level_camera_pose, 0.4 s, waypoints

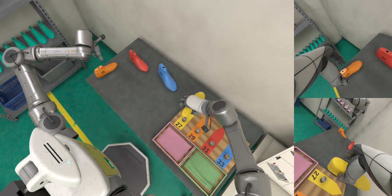R 156 783 272, -1 100 10, -73 -7 68, 37, tips 14 23 134, 25 75 135, 7 77 136, -12 78 131. L -347 770 631, 19 97 -13, 52 -21 -83, 46, tips 13 -19 134, 25 -82 136, 6 -82 135, -11 -83 131. Base. Camera 978, -7 91 40, 100 7 0
R539696318499600510427493568037t500500500i500500500m500500500r500500500 L413692408519597487552479417046t500500500i500500500m500500500r500500500 B500500500

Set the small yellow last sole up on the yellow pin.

R540704318500600501428499569022t500515497i499493499m500496499r501497499 L405704410507600496560492420046i500499500
